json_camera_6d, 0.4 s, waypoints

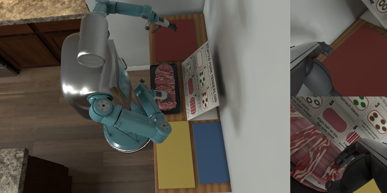R 103 21 1528, 9 38 92, 100 -6 -8, 44, tips 14 17 124, 21 76 125, 4 76 126. L 130 -447 1676, 9 38 92, -99 7 7, 96, tips 15 33 110, 21 -125 110, 4 -127 111. Base. Camera 2367, -9 -38 -92
{"right": {"position": [0.103, 0.021, 1.528], "rotation": [-0.030, -0.923, 0.383, 0.995, -0.064, -0.076], "gripper": 0.044, "thumb": [0.014, 0.017, 0.124], "index": [0.021, 0.076, 0.125], "middle": [0.004, 0.076, 0.126]}, "left": {"position": [0.130, -0.447, 1.676], "rotation": [0.037, 0.924, -0.382, -0.995, 0.070, 0.072], "gripper": 0.096, "thumb": [0.015, 0.033, 0.110], "index": [0.021, -0.125, 0.110], "middle": [0.004, -0.127, 0.111]}, "base": [0.000, 0.000, 0.000]}

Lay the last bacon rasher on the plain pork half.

{"right": {"position": [0.121, 0.020, 1.497], "rotation": [-0.031, -0.924, 0.381, 0.995, -0.065, -0.076], "gripper": 0.044, "thumb": [0.015, 0.017, 0.124], "index": [0.021, 0.076, 0.125], "middle": [0.004, 0.076, 0.125]}, "left": {"position": [0.129, -0.447, 1.676], "rotation": [0.037, 0.924, -0.382, -0.995, 0.070, 0.072], "gripper": 0.096, "thumb": [0.015, 0.033, 0.110], "index": [0.022, -0.125, 0.111], "middle": [0.004, -0.126, 0.111]}, "base": [0.000, 0.000, 0.000]}
